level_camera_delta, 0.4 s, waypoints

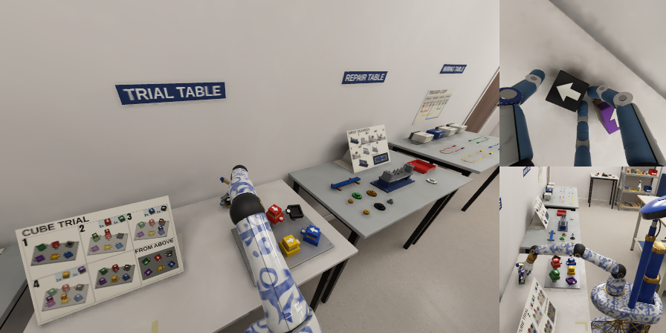R -94 642 733, -19 92 33, 86 0 51, 53, tips 0 -70 147, 14 8 146, -14 8 146. Base. Camera 678, 0 50 87, 100 0 0

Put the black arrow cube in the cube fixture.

R499500500500500500488t500515500i497499500m503499500 B500500500
